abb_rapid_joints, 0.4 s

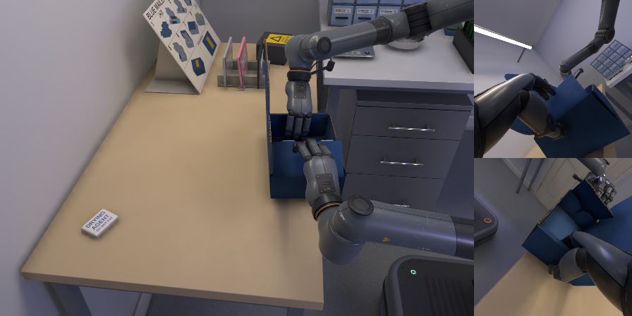R joints 44 37 -44 82 82 -72 -64, 593 -108 20, 11 -7 -99, -13 99 -8, 4, tips 16 45 121, 25 65 123, 6 65 123, -14 65 120. L joints 9 21 7 89 112 -74 -86, 557 148 98, 34 -78 -53, -11 52 -85, 67, tips 17 -5 124, 27 -89 125, 6 -89 124, -16 -89 121. Torso joints 677. Base. Camera 586 866 699, 15 -76 -63, -99 -17 -3
T_ROB_R: MoveAbsJ [43.5,37.4,-44.1,82.4,81.6,-71.6,-63.6], vmax, fine, tool0;
T_ROB_R: g_MoveTo 3.8;
T_ROB_R: Set_thumb [16.3,44.7,120.8];
T_ROB_R: Set_index [25.2,64.7,122.7];
T_ROB_R: Set_middle [5.6,65.3,122.7];
T_ROB_R: Set_ring [-14.2,65.2,120.3];
T_ROB_L: MoveAbsJ [9.4,20.7,6.9,88.9,112.1,-74.0,-86.0], vmax, fine, tool0;
T_ROB_L: g_MoveTo 67.5;
T_ROB_L: Set_thumb [16.8,-4.8,123.6];
T_ROB_L: Set_index [27.4,-88.9,124.8];
T_ROB_L: Set_middle [5.6,-88.5,124.3];
T_ROB_L: Set_ring [-16.3,-88.5,121.4];
Set_torso [676.7];
Set_base [0.0,0.0,0.0];

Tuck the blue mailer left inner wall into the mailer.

T_ROB_R: MoveAbsJ [43.6,36.2,-45.3,80.2,81.0,-71.1,-64.2], vmax, fine, tool0;
T_ROB_R: g_MoveTo 0.0;
T_ROB_R: Set_thumb [20.9,67.7,109.1];
T_ROB_R: Set_index [24.3,54.2,120.0];
T_ROB_R: Set_middle [5.6,61.6,121.3];
T_ROB_R: Set_ring [-14.3,61.8,119.5];
T_ROB_L: MoveAbsJ [11.5,23.4,4.0,89.0,108.4,-74.1,-82.9], vmax, fine, tool0;
T_ROB_L: g_MoveTo 55.6;
T_ROB_L: Set_thumb [16.9,-11.5,123.6];
T_ROB_L: Set_index [27.4,-84.0,124.8];
T_ROB_L: Set_middle [5.6,-81.6,124.3];
T_ROB_L: Set_ring [-16.2,-82.6,121.4];
Set_torso [675.8];
